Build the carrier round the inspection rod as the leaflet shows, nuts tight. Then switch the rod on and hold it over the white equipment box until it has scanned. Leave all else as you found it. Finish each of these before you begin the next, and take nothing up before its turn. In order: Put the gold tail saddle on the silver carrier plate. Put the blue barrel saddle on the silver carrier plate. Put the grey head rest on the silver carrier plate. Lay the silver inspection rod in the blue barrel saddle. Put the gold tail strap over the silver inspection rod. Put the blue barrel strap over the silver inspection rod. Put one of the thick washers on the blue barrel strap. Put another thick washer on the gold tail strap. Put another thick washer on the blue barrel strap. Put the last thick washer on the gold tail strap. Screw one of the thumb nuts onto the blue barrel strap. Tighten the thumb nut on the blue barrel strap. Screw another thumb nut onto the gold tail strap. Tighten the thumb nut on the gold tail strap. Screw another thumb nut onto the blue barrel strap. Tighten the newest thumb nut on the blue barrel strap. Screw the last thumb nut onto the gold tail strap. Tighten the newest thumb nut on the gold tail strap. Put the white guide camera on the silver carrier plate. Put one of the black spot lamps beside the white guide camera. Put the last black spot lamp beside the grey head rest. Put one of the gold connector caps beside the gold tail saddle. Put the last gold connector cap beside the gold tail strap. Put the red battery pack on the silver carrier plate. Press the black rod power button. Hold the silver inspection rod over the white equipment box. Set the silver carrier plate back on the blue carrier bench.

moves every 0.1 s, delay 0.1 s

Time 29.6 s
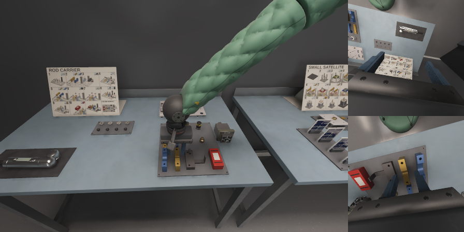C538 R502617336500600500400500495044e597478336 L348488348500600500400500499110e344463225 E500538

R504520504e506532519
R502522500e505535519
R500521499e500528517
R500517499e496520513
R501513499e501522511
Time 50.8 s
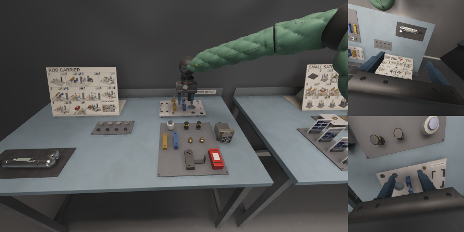C538 R516611414500600501400500494060e612508347 L348487347500600500400500499110e344463223 E500538

R501501445e512491490
R501501444e511492491
R501500444e510492491
R502501444e509493492
R502501445e507493492
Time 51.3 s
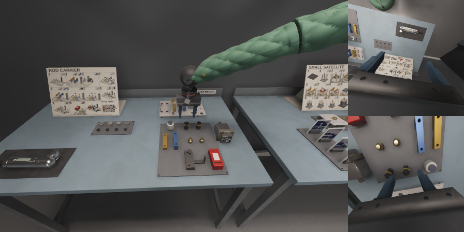C538 R517612385500600501400500494060e620500340 L348488347500600500400500499110e344463224 E500538

R501501445e505493493
R501501445e503493494
R501501445e502493495
R501500445e500493496
R502500447e499494497
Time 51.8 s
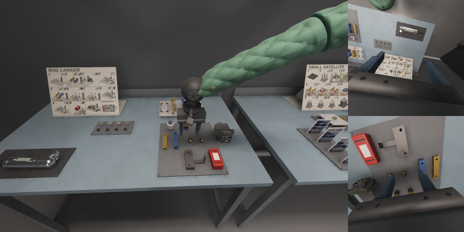C538 R517613355500600500400500494060e624494334 L348487348500600500400500499110e344463224 E500538

R502502453e497495499
R501508468e495501504
R501512482e493507508
R501509494e495507507
hold
